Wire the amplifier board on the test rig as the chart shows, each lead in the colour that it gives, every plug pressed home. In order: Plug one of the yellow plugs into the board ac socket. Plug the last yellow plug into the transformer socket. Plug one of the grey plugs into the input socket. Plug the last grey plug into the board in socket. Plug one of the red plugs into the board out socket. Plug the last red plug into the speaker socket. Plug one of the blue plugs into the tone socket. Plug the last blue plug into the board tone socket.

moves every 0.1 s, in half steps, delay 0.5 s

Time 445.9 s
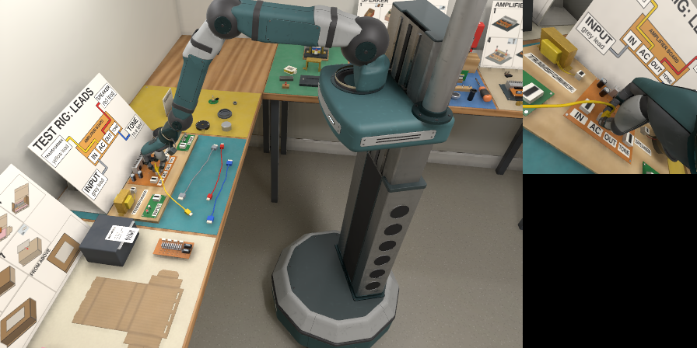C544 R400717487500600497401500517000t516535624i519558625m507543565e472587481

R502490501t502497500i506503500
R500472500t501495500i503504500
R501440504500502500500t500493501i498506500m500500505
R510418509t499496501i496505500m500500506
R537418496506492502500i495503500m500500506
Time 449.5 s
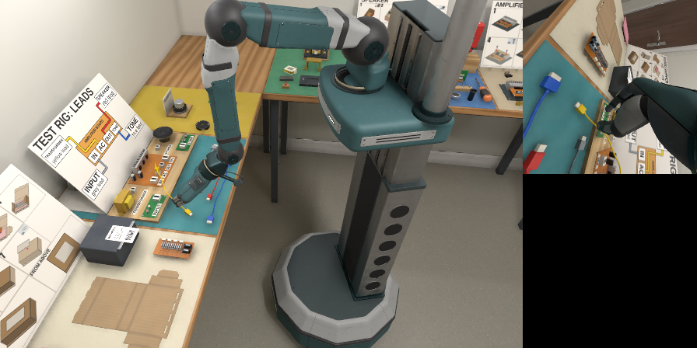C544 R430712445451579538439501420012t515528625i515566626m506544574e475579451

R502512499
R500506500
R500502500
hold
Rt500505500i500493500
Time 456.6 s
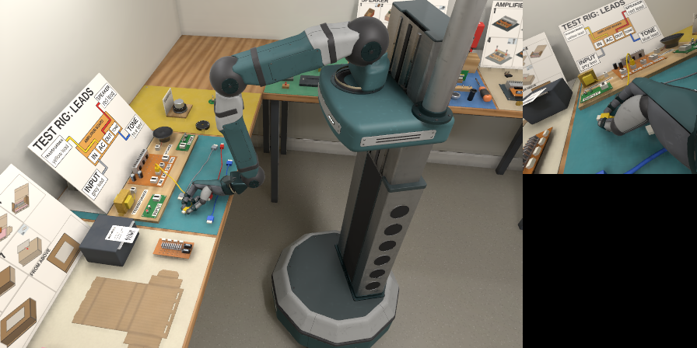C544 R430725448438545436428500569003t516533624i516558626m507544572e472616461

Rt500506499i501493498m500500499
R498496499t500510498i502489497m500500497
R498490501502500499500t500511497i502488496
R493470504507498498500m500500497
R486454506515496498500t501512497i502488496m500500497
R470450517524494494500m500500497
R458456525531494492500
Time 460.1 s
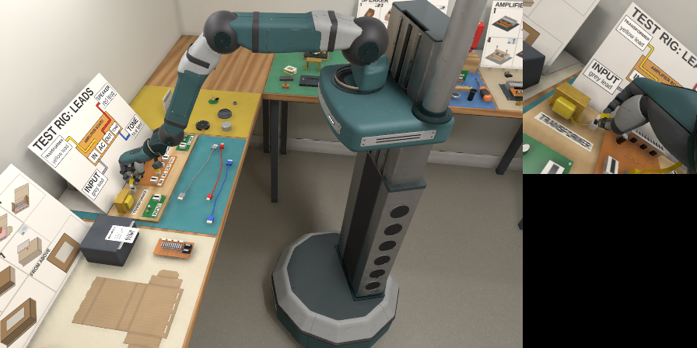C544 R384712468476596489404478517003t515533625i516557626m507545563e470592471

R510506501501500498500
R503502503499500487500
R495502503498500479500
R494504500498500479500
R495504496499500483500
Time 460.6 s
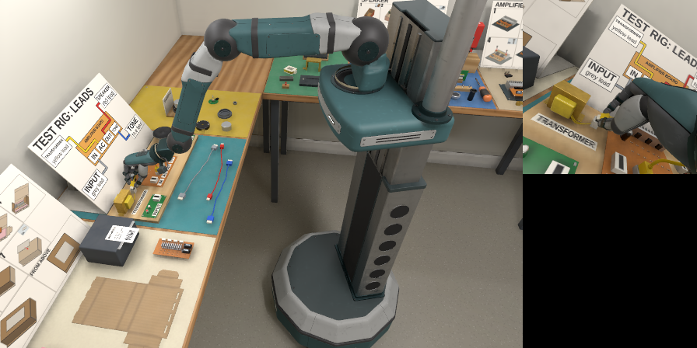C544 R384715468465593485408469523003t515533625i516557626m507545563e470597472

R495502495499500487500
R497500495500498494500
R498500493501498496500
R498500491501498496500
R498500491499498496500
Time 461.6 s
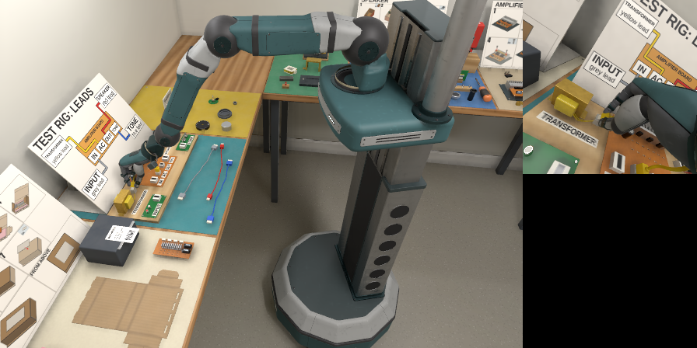C544 R384715468483597484404487523002t514534625i516558626m507545563e470595472

R501506498501500498500
hold
hold
hold
hold
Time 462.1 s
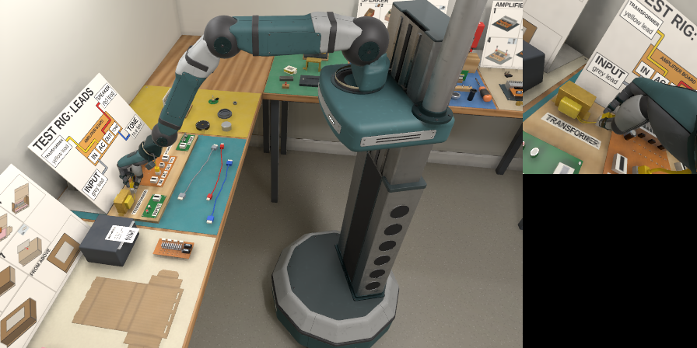C544 R384715466486598484403490522002t513534624i516558626m507545563e470595471

R504504501492508506500
R509502507487514511500
R510504509490510512500
R506504508497504510500
R505504505500502506500
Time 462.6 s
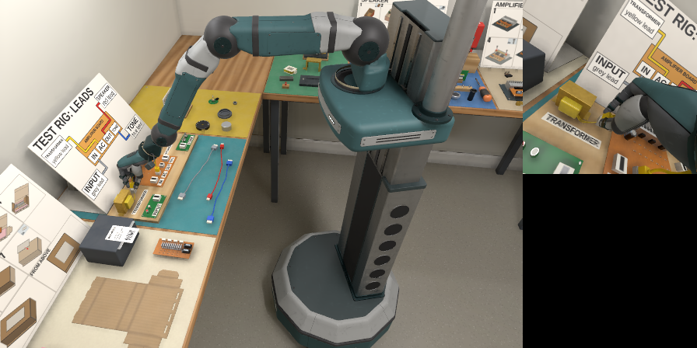C544 R384715466487598484403490522002t513534624i516558626m507545563e470595471

hold
R500504500499500496500
R499506498500500492500
R497504495500500492500
R498504493500498494500
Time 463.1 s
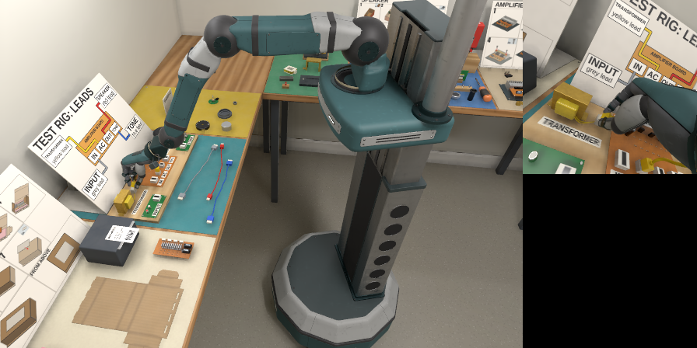C544 R385715467478595480406484530002t515534625i516558626m507545563e470595472

R498504493500498494500
R500504494500498494500
R498506491500498494500
R499506489
R500508492
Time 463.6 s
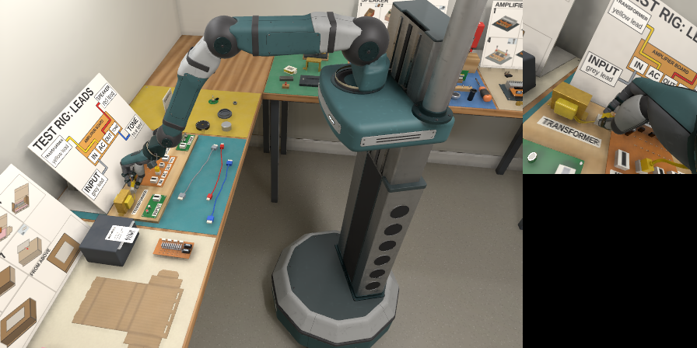C544 R384716467481596479405488530002t515534625i516558626m507545563e470596472

R501512496501500498500
hold
R501510496
hold
hold
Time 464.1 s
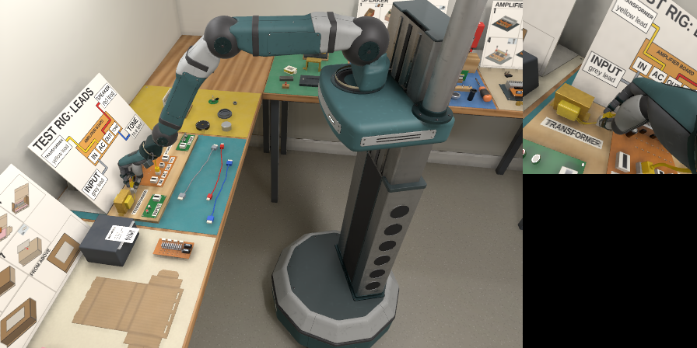C544 R384715466485597479405492529002t513535624i516558626m507545562e470595471

hold
hold
hold
hold
hold
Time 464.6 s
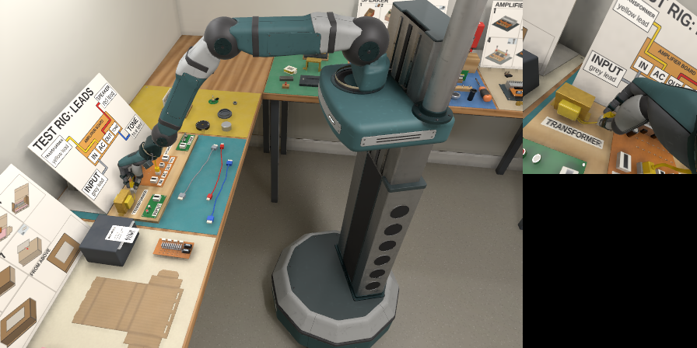C544 R384716466486597479405493529002t513535624i516558626m507545562e470596471

hold
hold
hold
hold
hold
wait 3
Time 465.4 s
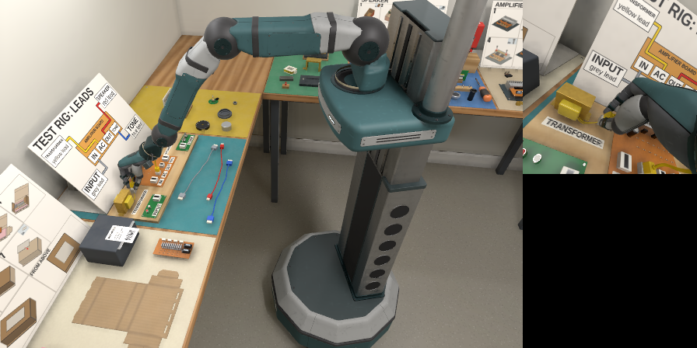C544 R384716466486597479405493529002t513535624i516558626m507545562e470596471

hold
hold
hold
hold
hold
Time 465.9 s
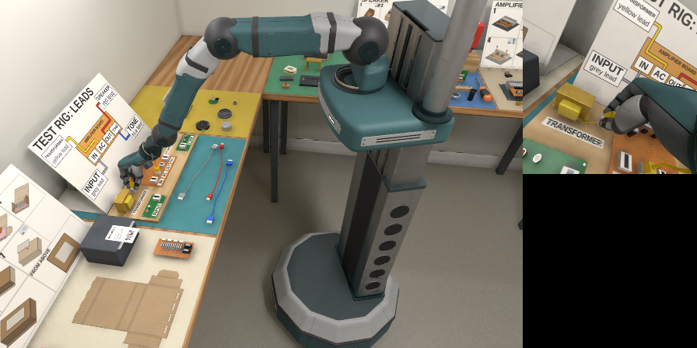C544 R384716466486597479405493529002t513535624i516558626m507545562e470596471

hold
hold
hold
R504504501498504508500
R507500504494506515500
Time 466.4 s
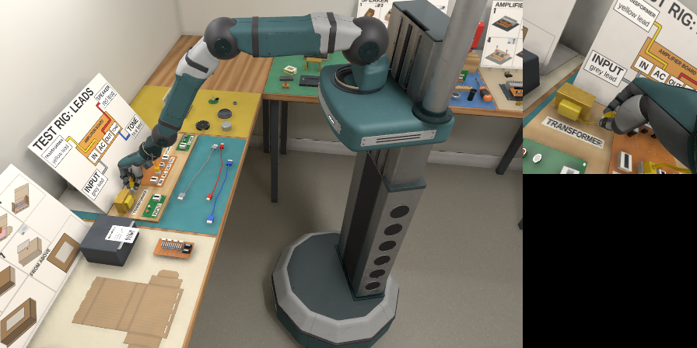C544 R384716466486597479405493529002t513535624i516558626m507545562e470596471

R509502507496506515500
R507502506499502512500
R505502504
R504504501
R502506501499500496500
R499506498500500494500
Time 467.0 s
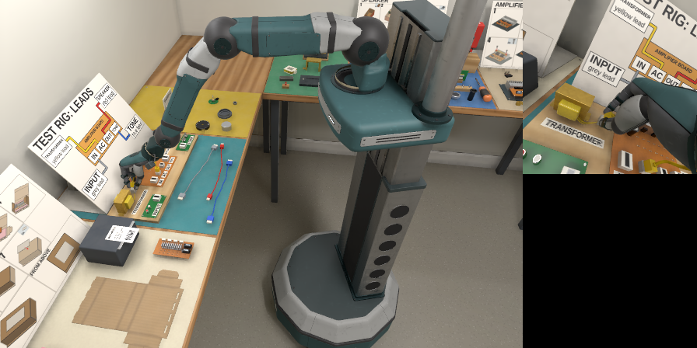C544 R384716466481596478406488531002t514534624i516558626m507545563e470596471

R499508496500500492500
R500508494500500494500
R498506491500498494500
R498506491500498494500
R498506491500498494500
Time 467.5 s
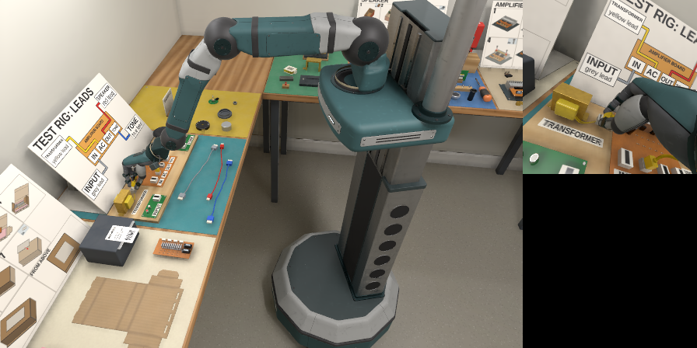C544 R384716467476594477407484533002t515534624i516558626m507545562e470596472

R498506491500500494500
R498508493
R499510496
R499510496
hold
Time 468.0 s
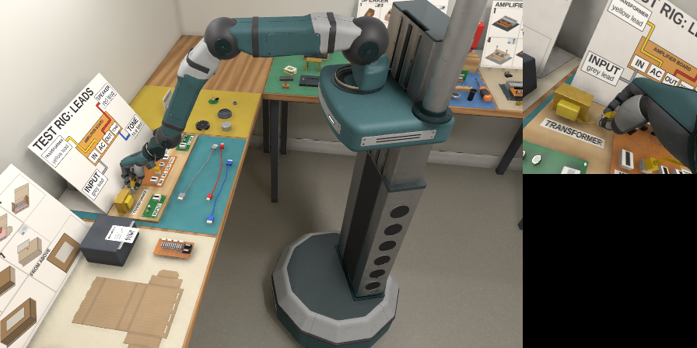C544 R384716466482596477406490532002t514534624i516558626m507545562e470596471

hold
hold
hold
R501502498
R500496500
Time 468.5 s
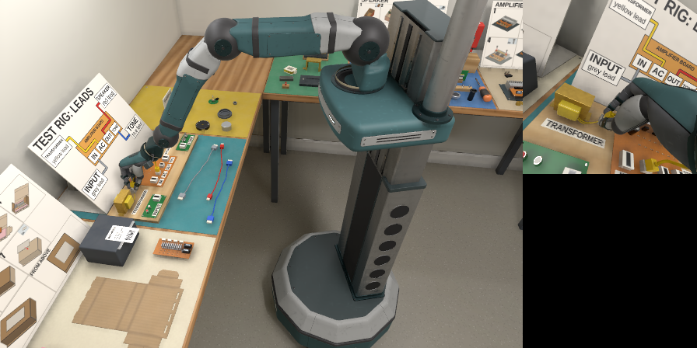C544 R384717466484596477406492532002t513535624i516558626m507545562e470597471

R499492502
R501486502
hold
R499494502
hold
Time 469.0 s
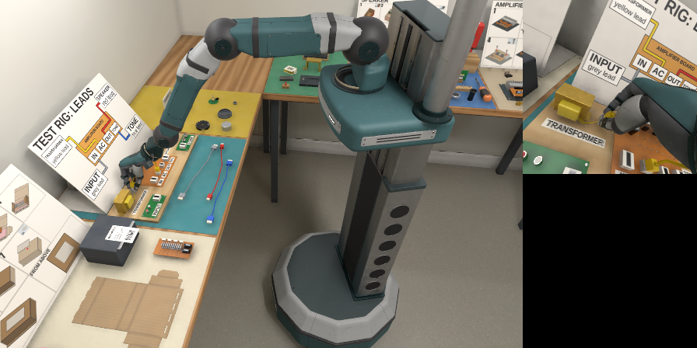C544 R384717466484596477406492532002t513535624i516558626m507545562e470596471

hold
hold
hold
hold
R501500498
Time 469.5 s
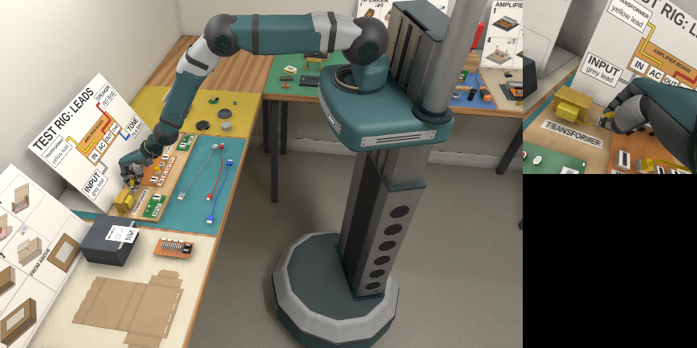C544 R384715466484596477406492532002t514534625i516558626m507545562e470594471

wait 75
R500500500502498509500
R500500500505494518500
R502502499508494523500
R501504496506494523500
R501508498504496514500
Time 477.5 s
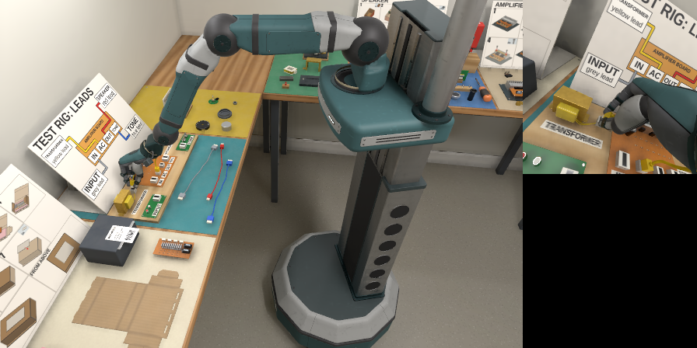C544 R384714466484596477406492532002t514534625i516558626m507545562e470594471

R502510499
R506508500499500502500
R506504500500500500500
R501502502499500489500
R496502501498500479500
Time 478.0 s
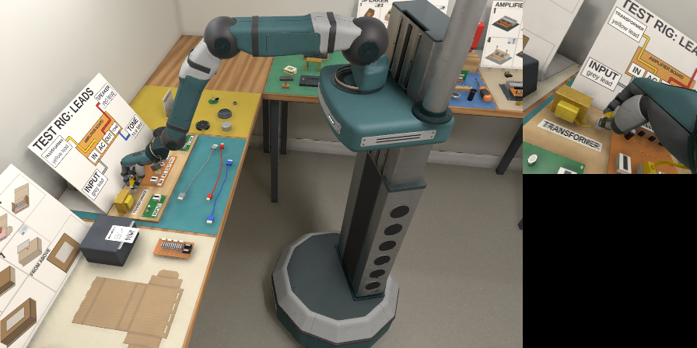C544 R384715466471594481407477528002t514534625i516558626m507545562e470596471

R494504500498500477500
R496504499499500481500
R498504499
hold
hold
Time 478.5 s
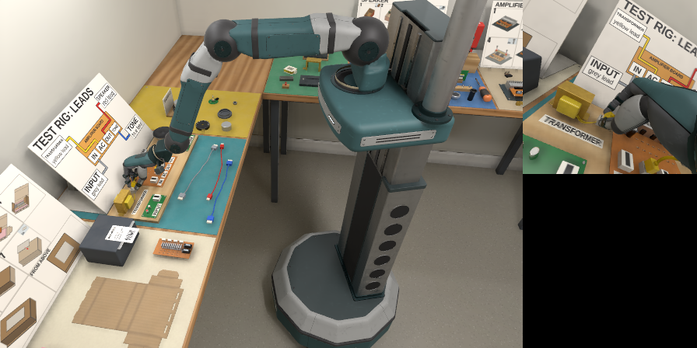C544 R384716467472594481406477527002t515534625i516558626m507545562e470597471

R499504498501500498500
hold
R499504498501500498500
R497506497501500496500
R497506495
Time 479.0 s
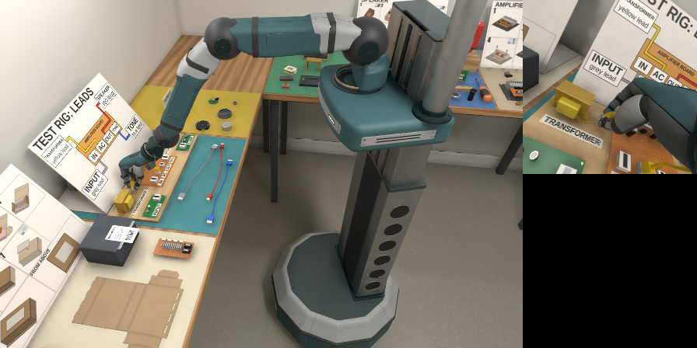C544 R384717467484597481404490528002t515534625i516558626m507545562e470596471

R497506495499500496500
R497504495
R498504493501498496500
hold
R498504493499500498500
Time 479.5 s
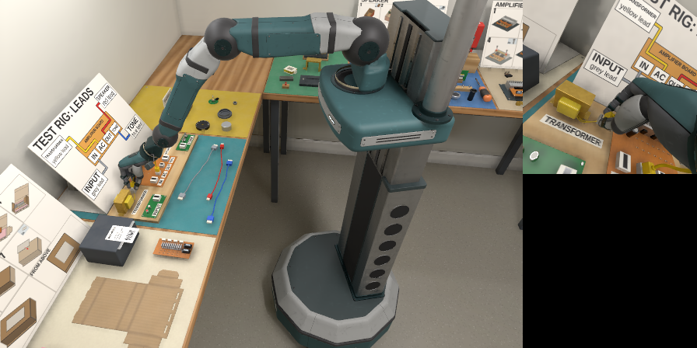C544 R384717466486597481404492527002t514534625i516557626m507545562e470597471

R497506495
hold
hold
hold
hold
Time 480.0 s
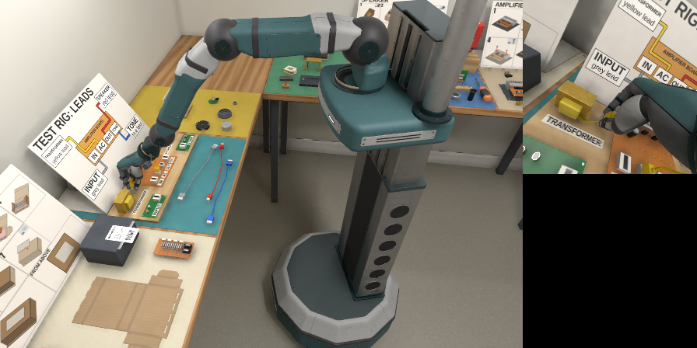C544 R383717466489598481404495526002t513534624i516557626m507545562e470597471

R499504498500500500500
R498506499t503508498i501492497m500500502
Rt502502499i500499499m499498507
R499502498502498499500t502498500i499505500m499499507
R500492500508490492500t502497500i499506500m499499510
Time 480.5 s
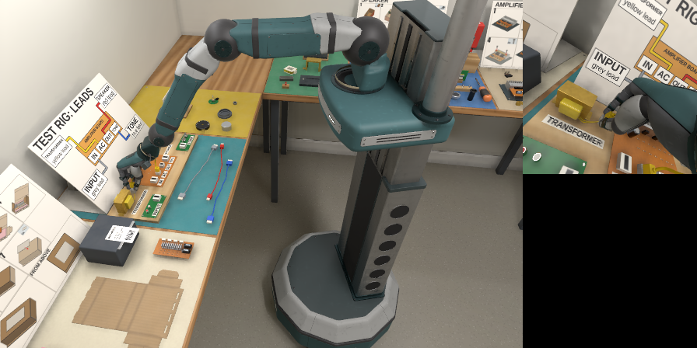C544 R383717466490598480404496527002t513534624i516557626m507545562e470597471

R501480504516482488500m500500508
R501482504513486491500m500500508
R499492504t500506500i501495500m500501503
R499500504t500506500m500501500
R499504502500500500500t500506500i501494500m500500498
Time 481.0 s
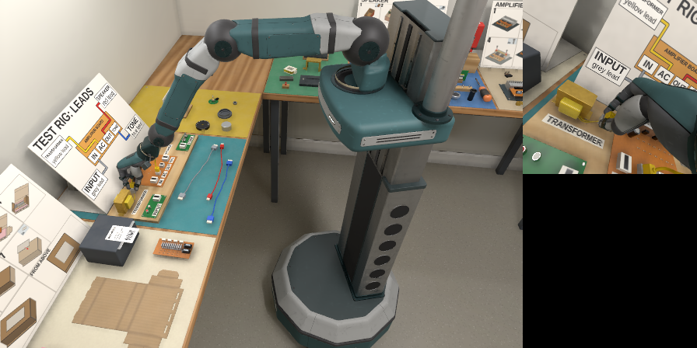C544 R383717466491598481404496526003t514533624i516559626m506544567e470597471

Rt500502499i500497499
R501506498t501510497i502488497m500500498
R501510496t502519493i503480492m500500497
R502512494t502525490i504474489m500500497
R502518494m500500497
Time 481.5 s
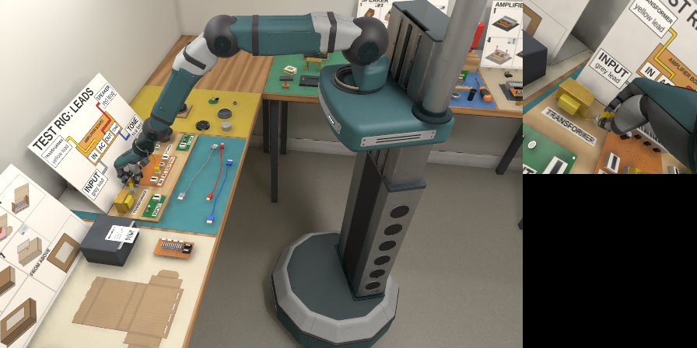C544 R384714467498599488402500517003t515534625i516561626m506544575e470595471

R501524496m500500497
R503528497m500500497
R503532497m500500497
hold
Rm500500497
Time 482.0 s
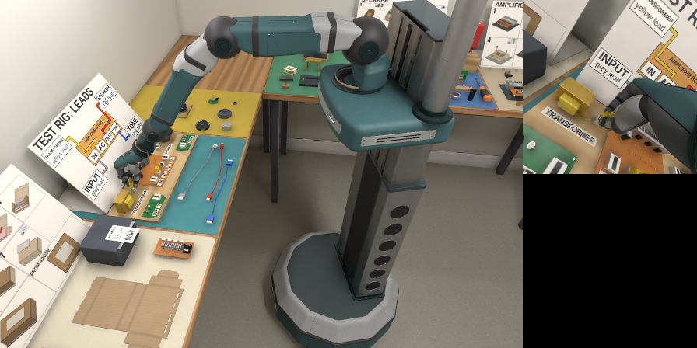C544 R384715467498599488401500517000t515536624i516558626m506544572e470596471

R501514498
R501508496m500500497
R501508496
hold
Rm500501498
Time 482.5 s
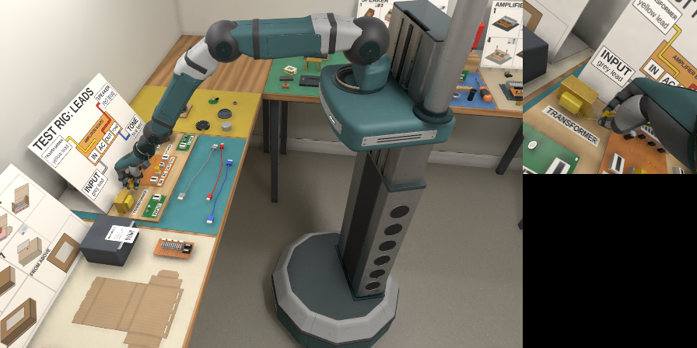C544 R384717466497599488401500517000t516536624i518558626m506544567e470598471

R501508498
Rm500501499
Rt502517494i501483493m500500503
R501504498t501503498i499496497m500499506
R501494498t500493500i498507500m500499510
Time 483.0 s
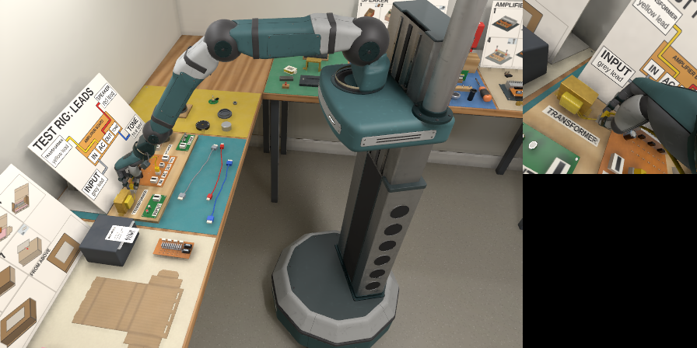C544 R384717466498599488401500517000t515535624i518558626m506544564e470597471

R501478498t500492500i498508500m500499509
R503446497t500492500i498508500m500500507
R505424495500498500500t500496500i499504500m500500505
R506424493t500499500i499501500m500500502
R504436493t500501500i500499500m500500499
R504442493
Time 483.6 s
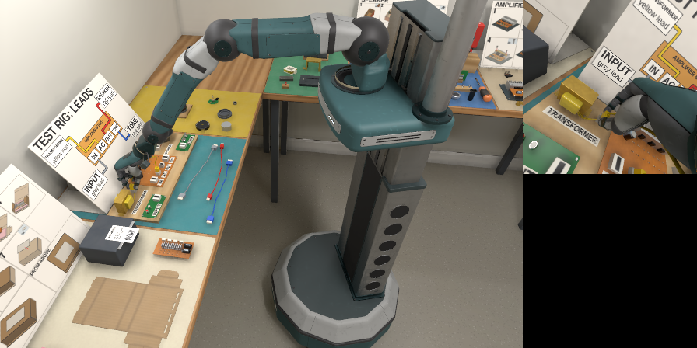C544 R384716466498599488401500517003t515534624i517560625m506544568e470597471

R508438494
R524424490
R543414487498500499500t500498500i500502500
R574434490498502499500
R599468495496504499500t500497500i500503500
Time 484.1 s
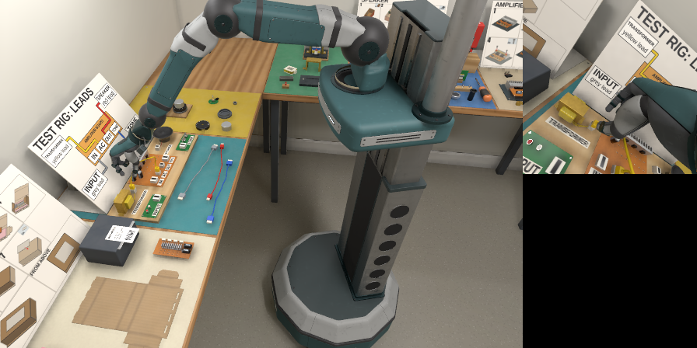C544 R385700465498599488401500516013t515527624i515567625m507543575e472581470

R607506497494506500500
R601534501494510500500t500499500
R581558506492512500500
R560570509491514502500
R543578510491512502500
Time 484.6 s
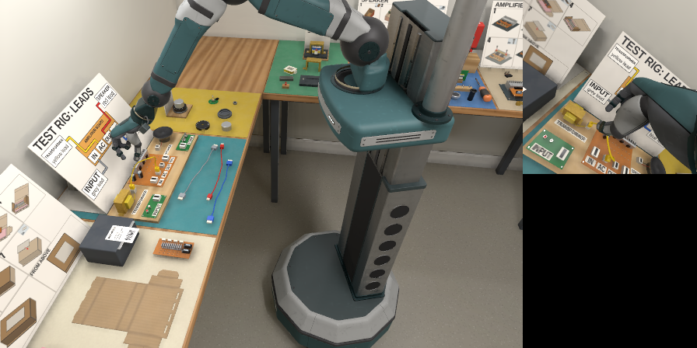C544 R394681463497599487401500517014t515526624i515567625m507544574e479561469

R534578512491512502500
R528574512493512502500
R526568511494510500500
R523550508496508501500
R515530506498506501500
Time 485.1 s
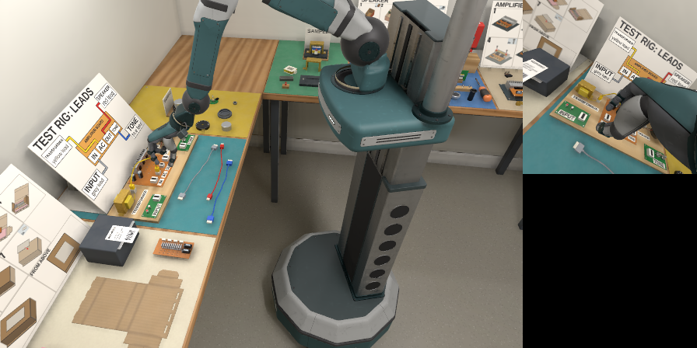C544 R417690463494598480403500526017t515525624i515569625m507544574e481558470

R507514504
hold
R500500500500500500500
hold
R500502500
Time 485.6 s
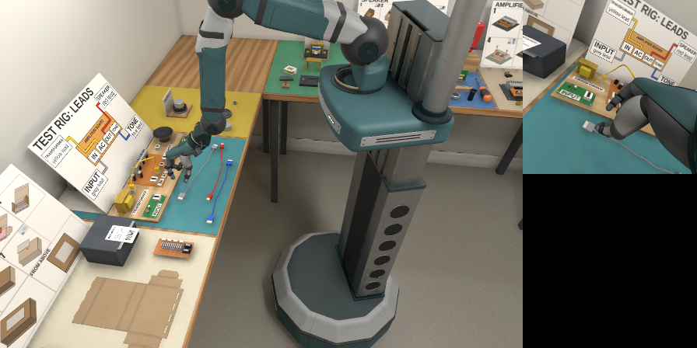C544 R425708466491596475406500535017t515525624i515569625m507544574e474572471

R499514496
R497528489500498500500
R494540484500496500500
R494546484500496500500
R496542491500496500500
R499532498
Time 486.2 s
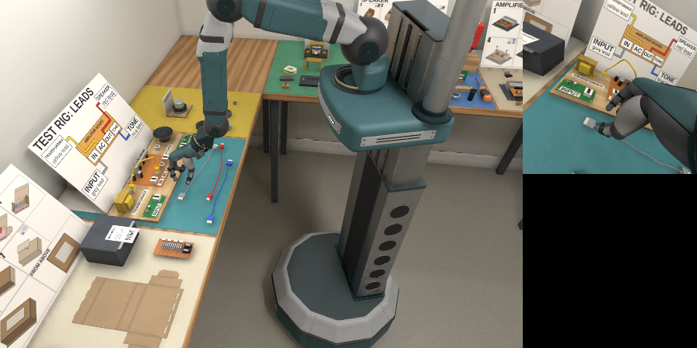C544 R426710466490596475407500536017t515525624i515569625m507544574e474574472

R500520500500500500500
R500512500
hold
hold
Rt500505500i500495500
